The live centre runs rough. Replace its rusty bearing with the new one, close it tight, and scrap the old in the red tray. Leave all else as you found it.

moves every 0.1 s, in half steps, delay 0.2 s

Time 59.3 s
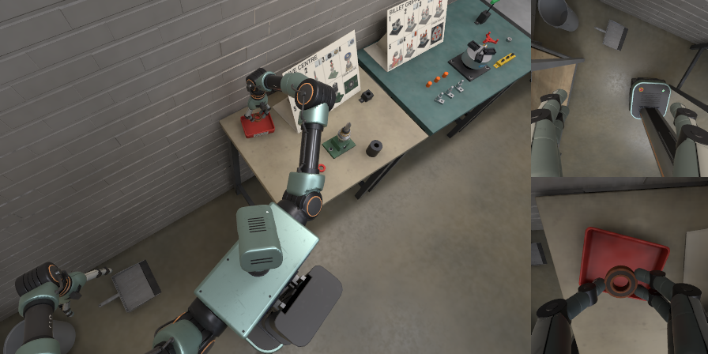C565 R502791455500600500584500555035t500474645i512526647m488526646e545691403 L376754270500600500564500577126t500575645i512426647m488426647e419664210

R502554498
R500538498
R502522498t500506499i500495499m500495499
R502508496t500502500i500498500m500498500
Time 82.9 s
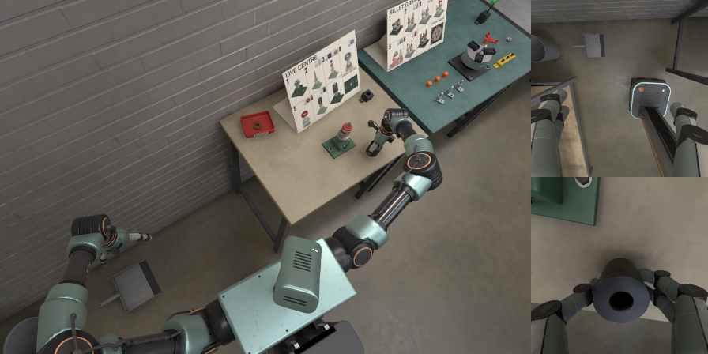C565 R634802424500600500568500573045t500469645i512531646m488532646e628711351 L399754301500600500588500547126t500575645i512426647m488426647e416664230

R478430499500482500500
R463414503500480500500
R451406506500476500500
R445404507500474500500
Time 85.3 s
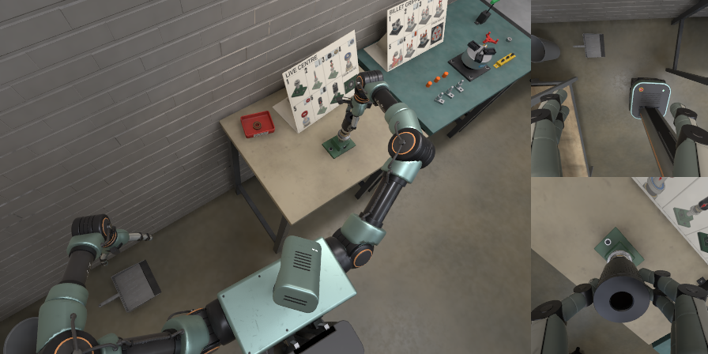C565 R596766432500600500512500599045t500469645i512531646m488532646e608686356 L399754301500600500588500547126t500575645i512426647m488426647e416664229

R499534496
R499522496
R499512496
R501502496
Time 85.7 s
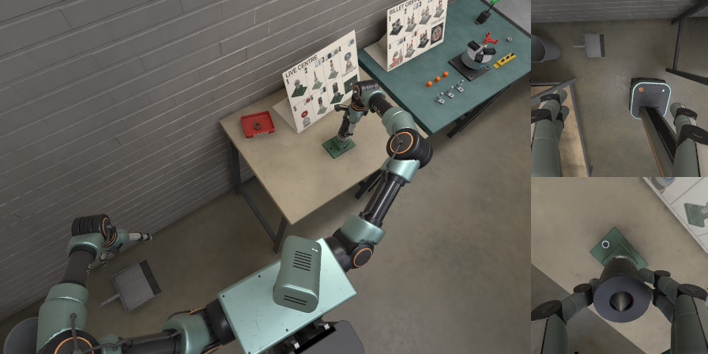C565 R596775432499600500512500599045t500469645i512531646m488532646e609689357 L399754301500600500588500547126t500575645i512426647m488426647e416664229

R500498498
hold
hold
R500498498500546500500
R500498498498592500500
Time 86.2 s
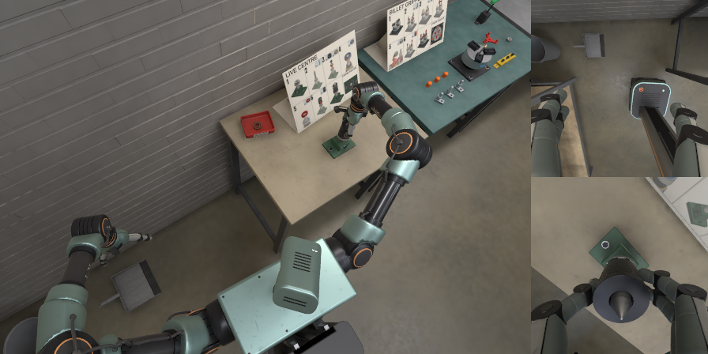C565 R596776432500600501512499599045t500469645i512531646m488531646e609689357 L399754301500600500588500547126t500575645i512426647m488426647e416664229

R500498498498608500500
R500498498500612500500
R501498496500612502500
R501498496500610502500
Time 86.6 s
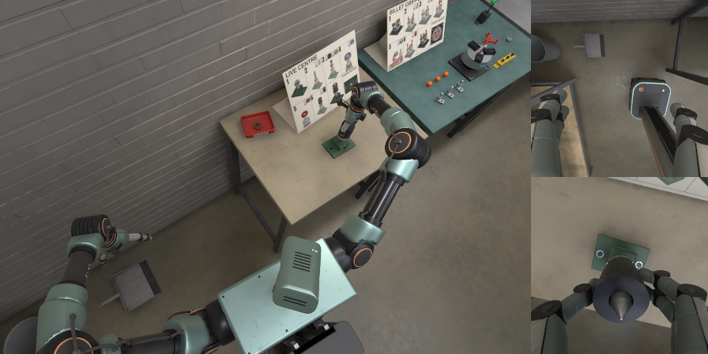C565 R596776432500600501577499564045t500469645i512531646m488532646e608689358 L399754301500600500588500547126t500575645i512426647m488426647e416664229

R501498496500610502500
R501498496500612502500
R501498494500612502500
R499498494500612502500
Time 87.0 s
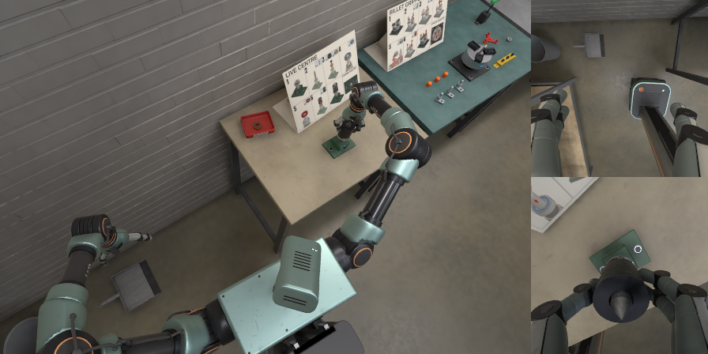C565 R596776432500600501599500487045t500469645i512531646m488531646e609689358 L399754301500600500588500547126t500575645i512426647m488426647e416664229

R499498494500610502500
R499498494500610502500
R499498494500610502500
R497498494500612502500
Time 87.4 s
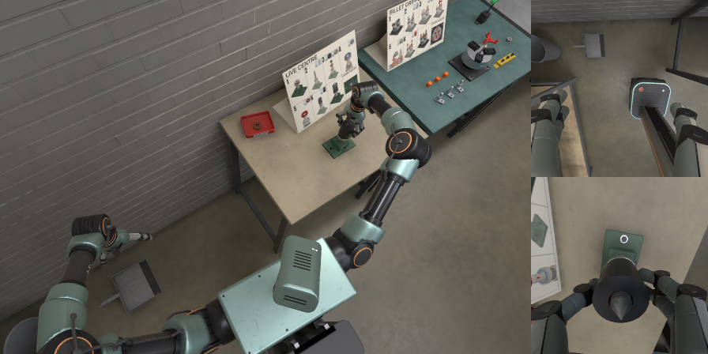C565 R596776432500600500557500418045t500469645i512531646m488531646e608689358 L399754301500600500588500547126t500575645i512426647m488426647e416664229

R497498494500610500500
R497498494500610500500
R497498494500612500500
R497498494502610500500
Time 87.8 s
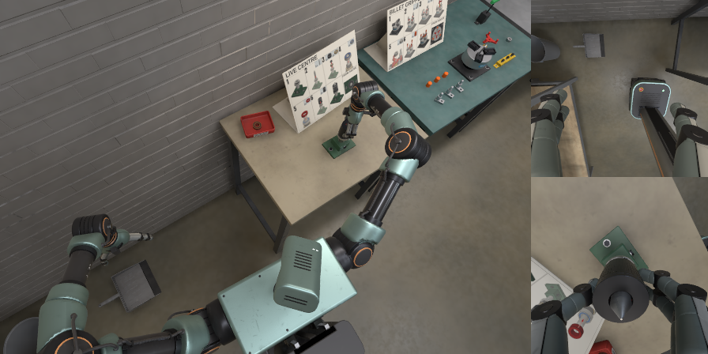C565 R597776432500600500476500403045t500469645i512531646m488531646e608689358 L399754301500600500588500547126t500575645i512426647m488426647e416664229

R495498493502612500500
R495498495502612502500
R495498495500612502500
R495498495500612500500
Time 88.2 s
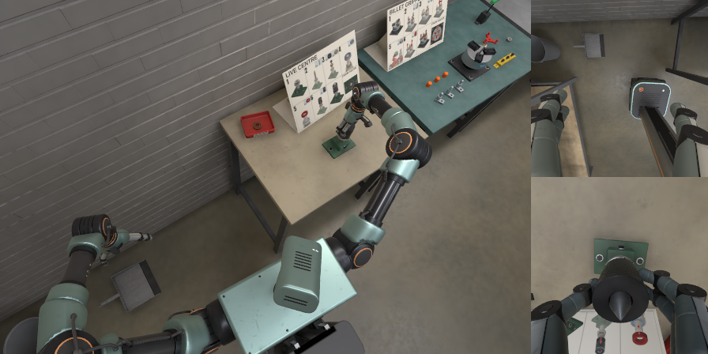C565 R597776432500600500412500452045t500468645i512530646m488531646e609690358 L399754301500600500588500547126t500575645i512426647m488426647e416664229

R494498497500610498500
R496498498500614500500
R496498498500612500500
R496502498500606500500t500526492i500480495m500478494
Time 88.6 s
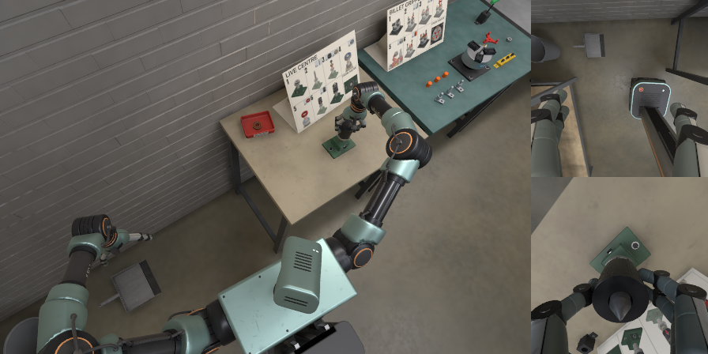C565 R596776432500600500406500534045t500468645i512530646m488531646e609690358 L399754301500600500588500547126t500575645i512426647m488426647e416664230

R496502498500590500500t500509498i500493499m500492499
R498500498500566500500t500499500i500501500m500501500
R498502498500536500500t500498500i500502500m500502500
R498502498500512500500t500498500i500503500m500503500
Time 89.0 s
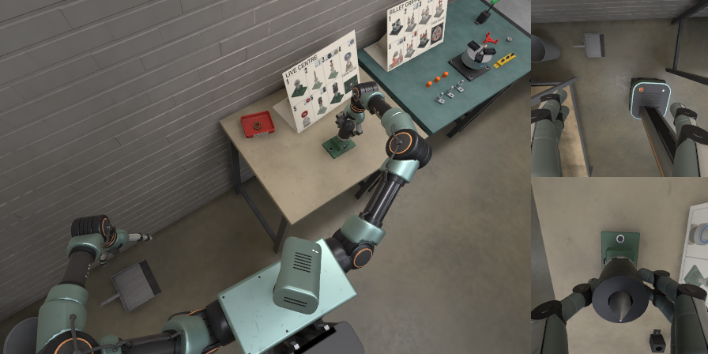C565 R596776432500600500447499585048t500467645i512531646m488532646e608690358 L399754301500600500588500547126t500575645i512426647m488426647e416664230

Rt500497500i500504500m500504500
hold
R500496498500492500500t500498500
R500496498500452500500i500502500
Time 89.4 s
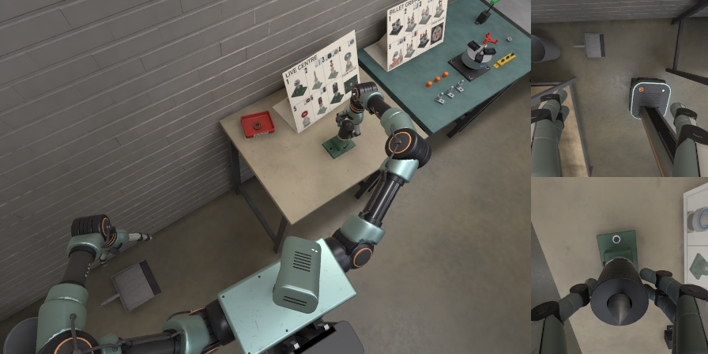C565 R596777432500600500452500588055t500463645i512535646m488536646e608690358 L399754301500600500588500547126t500575645i512426647m488426647e416664229

R501496496500412500500m500501500
R501498496500394500500
R500498498500392500500
R500498498502388500500
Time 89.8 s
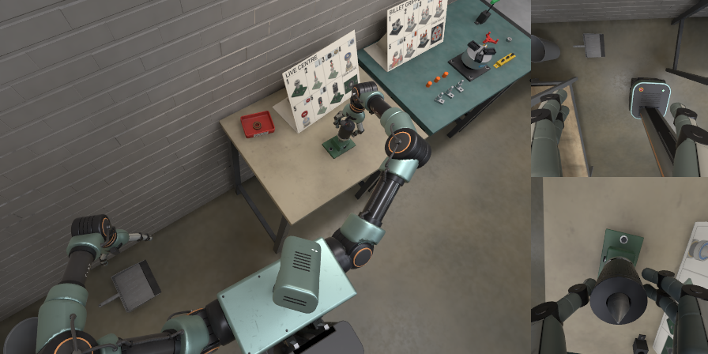C565 R596776432500600500413500550057t500462645i512536646m488537646e608690358 L399754301500600500588500547126t500575645i512426647m488426647e416664229

R500498498502388500500
R500498498500388500500
R500496498500388498500i500501501
R500498498500388498500
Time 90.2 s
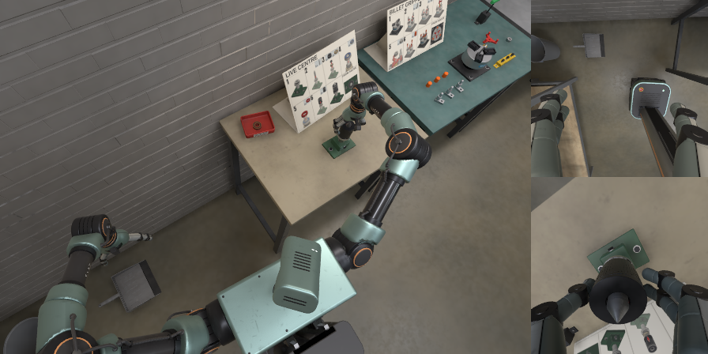C565 R596776432499600500405499469057t500462645i512536646m488537646e608690358 L399754301500600500588500547126t500575645i512426647m488426647e416664229

R501498496500390500500
R501498496500390500500
R500498498500390500500
R500498498500388500500
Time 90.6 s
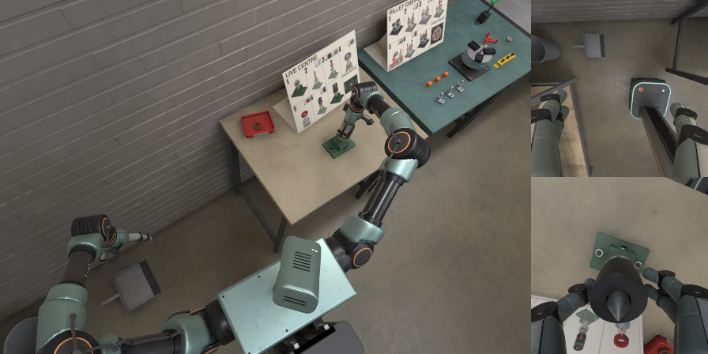C565 R596776432500600500459500409058t500462645i512538647m488537646e608690358 L399754301500600500588500547126t500575645i512426647m488426647e416664229

R500496498502386500500
R500496498502388500500
R501498496500390500500
R499498496500388500500
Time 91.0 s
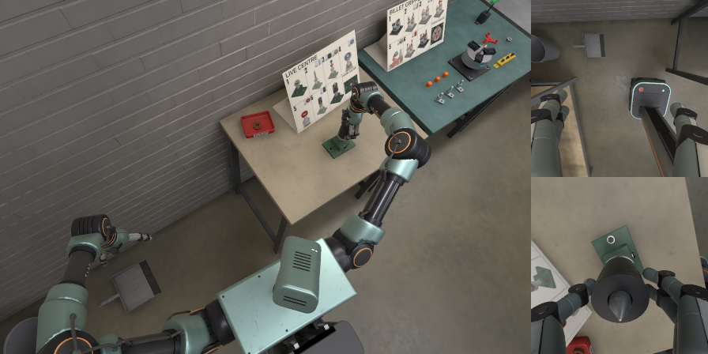C565 R596776432500600501540501408058t500462645i512538647m488537646e608690358 L399754301500600500588500547126t500575645i512426647m488426647e416664229

R498498498500388500500
R500498498500390500500
R500498498500390500500
R500498498502392500500
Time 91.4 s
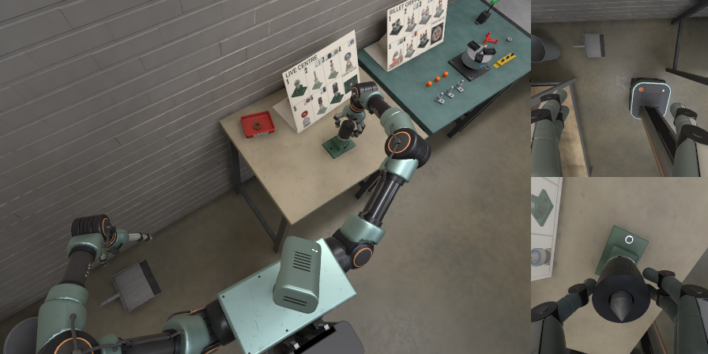C565 R596776432500600500595500469058t500462645i512538647m488537646e608690358 L399754301500600500588500547126t500575645i512426647m488426647e416664229

R500498498502390500500
R501496496500388500500
R501496496500390500500
R500498498500390500500
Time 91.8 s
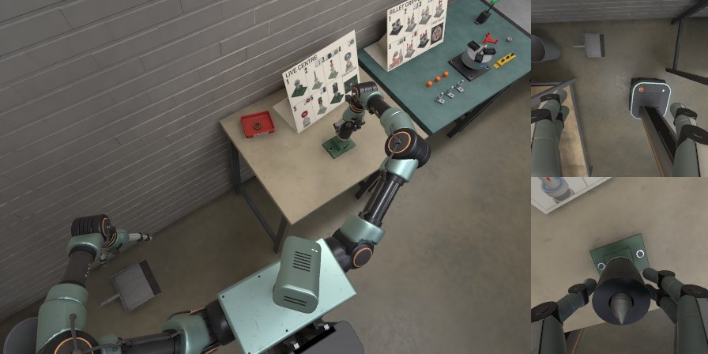C565 R596777432500600500592500540058t500462645i512538647m488537646e608690358 L399754301500600500588500547126t500575645i512426647m488426647e416664229

R500498498500394500500t500504501i500496500m500496501
R500498498500430500500t500510501i500490500
R500498498502468500500t500505500i500495499m500495500
Rt500499500i500494500m500494500
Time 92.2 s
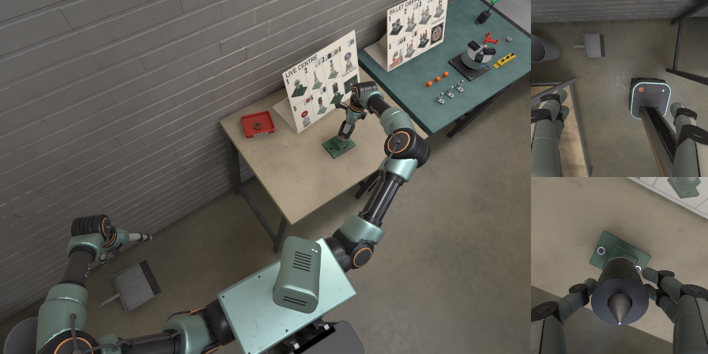C565 R596776432500600500534500594052t500465646i512534647m488534647e608690358 L399754301500600500588500547126t500575645i512426647m488426647e416664229

R502498498t500507498i500495499m500495499
Rt500522494i500485497m500486497
Rt500535487i500477493m500477493
R502498496500508500500t500538484i500474491m500473491
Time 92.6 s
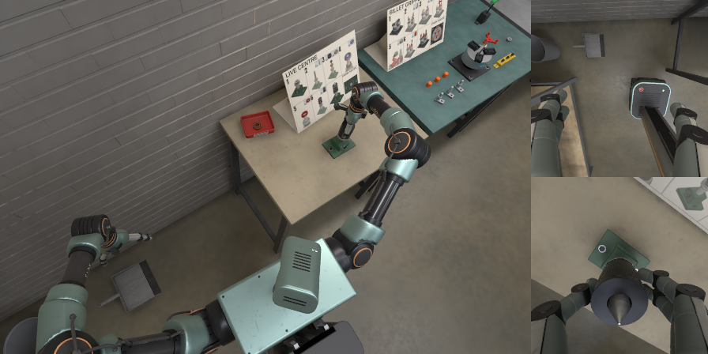C565 R596776432499600500530500595047t500466645i512530647m488532647e608690358 L399754301500600500588500547126t500575645i512426647m488426647e416664229

R502496498500546500500t500537485i500473491
R502496498500588500500m500472491
R502496498500608500500
R502496496500612500500
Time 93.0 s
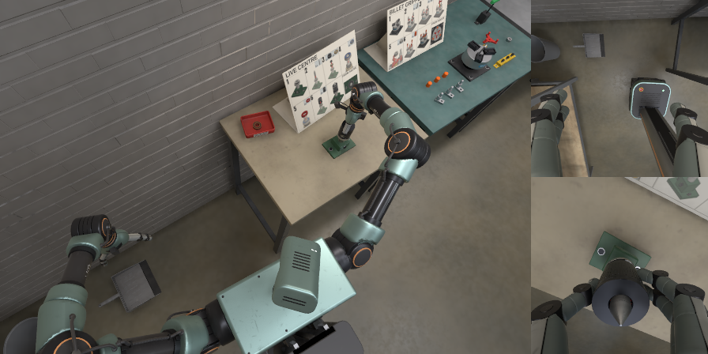C565 R595777432500600500552500586045t500468645i512529646m488532647e608690358 L399754301500600500588500547126t500575645i512426647m488426647e416664229

R503496494500612500500
R501496494500612502500
R501496494498612502500
R499496494498614502500
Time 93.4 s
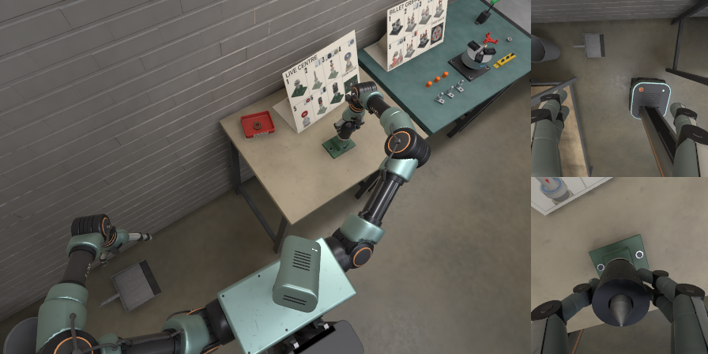C565 R596777433500600501600500510045t500468645i512529646m488532647e608690358 L399754301500600500588500547126t500575645i512426647m488426647e416664229

R499496492500610500500
R497496492500612500500
R497496492500612502500
R495496493500610502500
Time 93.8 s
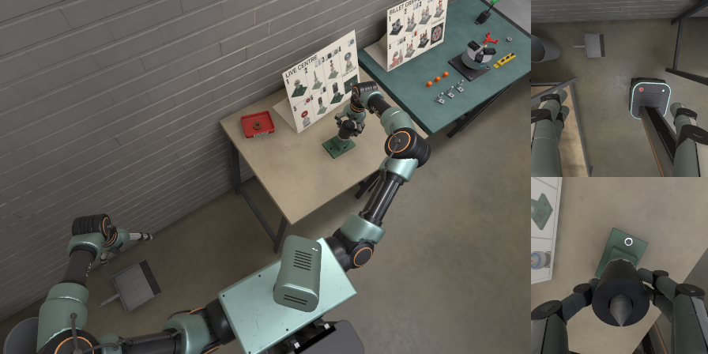C565 R597777433500600500573500432045t500468645i512529646m488532647e608690358 L399754301500600500588500547126t500575645i512426647m488426647e416664229

R495496493500610502500
R493496493500612500500
R493496495500612500500
R492496497500612500500
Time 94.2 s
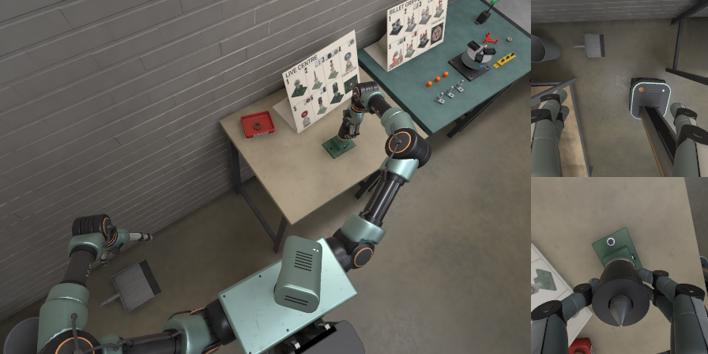C565 R597777432500600500499500400045t500468645i512529646m488532647e608690358 L399754301500600500588500547126t500575645i512426647m488426647e416664229

R492496497502612502500
R492496499502612500500
R492496499502610500500
R492496501502610500500
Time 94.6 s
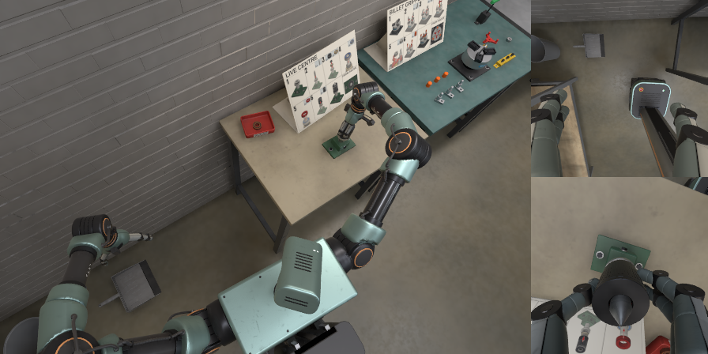C565 R597777432500600500425500434045t500468645i512529646m488532647e608690358 L399754301500600500588500547126t500575645i512426647m488426647e416664230

R494496503502612500500
R494496503502614500500
R496496503502614500500
R496496503502610500500
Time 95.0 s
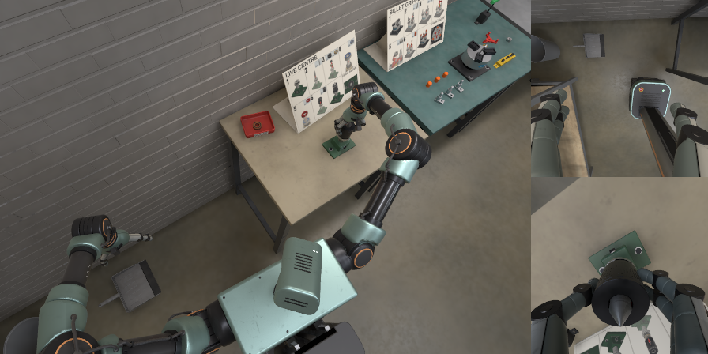C565 R596777431500600500401500511045t500468645i512529646m488532647e608690358 L399754301500600500588500547126t500575645i512426647m488426647e416664230

R498496504502610500500
R498496504502608500500t500528491i500480494m500479494
R499496504500572500500t500510498i500493499m500493499
R499496504500530500500t500499500i500501500m500501500
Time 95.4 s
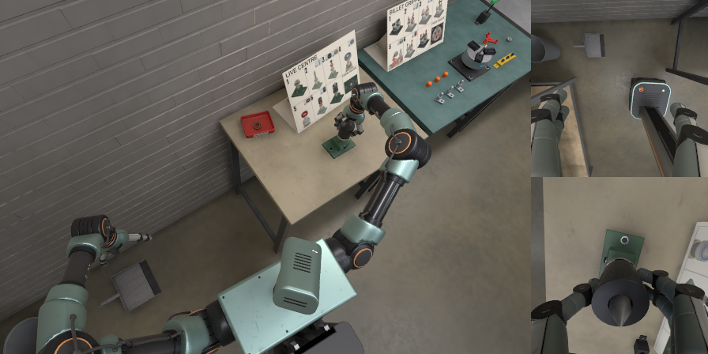C565 R596777431500600500440500580045t500468645i512529646m488532647e608690358 L399754301500600500588500547126t500575645i512426647m488426647e416664230

R500496502502510500500t500498500i500502500m500502500
R502498500502504500500t500498500i500504500m500504500
Rt500498500i500505500m500505500
Rt500497500i500506500
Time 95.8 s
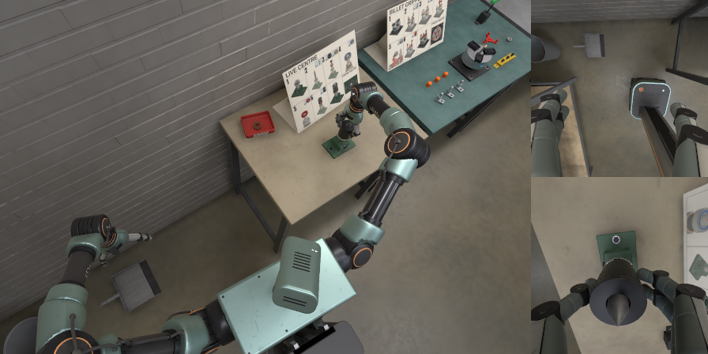C565 R596777432500600500452500588052t500463645i512531646m488533647e608690358 L399754301500600500588500547126t500575645i512426647m488426647e416664230

hold
hold
R501496496500454500500t500501500
R501496496500406500500t500501500
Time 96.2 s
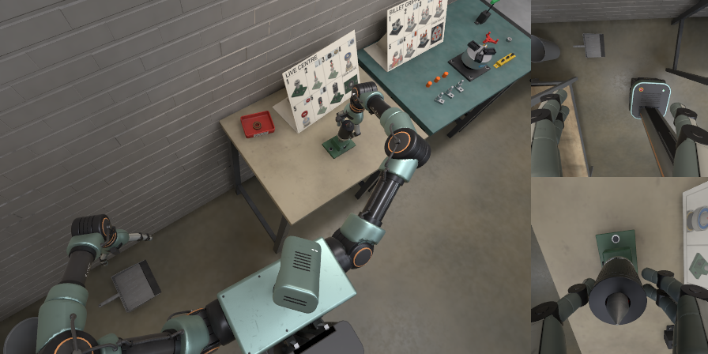C565 R596777432500600500452500588059t500461645i512537646m488537647e608690358 L399754301500600500588500547126t500575645i512426647m488426647e416664229

R500498498500390500500
R498498498500390500500
R498498498500386500500
R500498498500386500500
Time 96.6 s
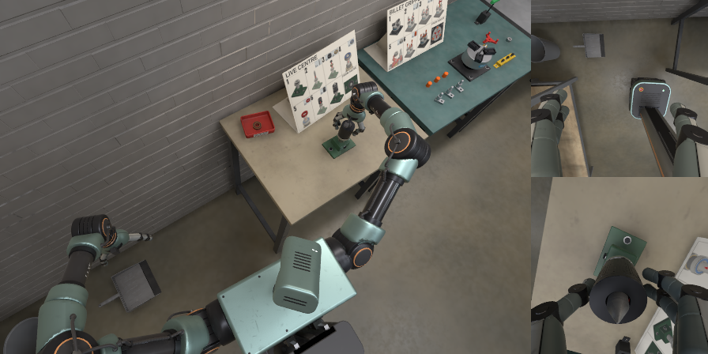C565 R596777432500600500405500532058t500462645i512537646m488537647e608690358 L399754301500600500588500547126t500575645i512426647m488426647e416664229

R501498496502388500500
R501496496502390500500
R500496498500388500500
R500498498500388498500
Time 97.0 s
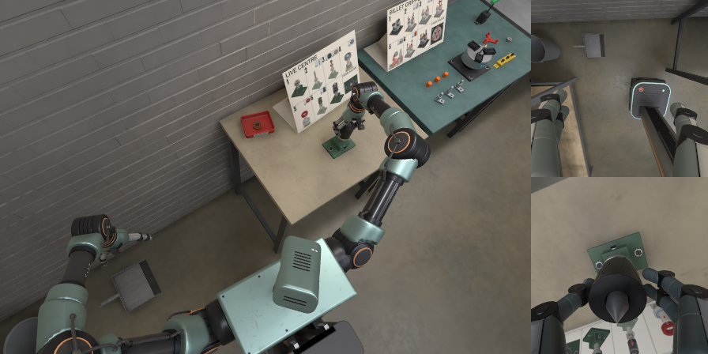C565 R596777432499600500413500451058t500462645i512537646m488537647e608690358 L399754301500600500588500547126t500575645i512426647m488426647e416664229

R500498498502388498500
R500498498502388500500
R501498496500390500500
R501498496500388500500
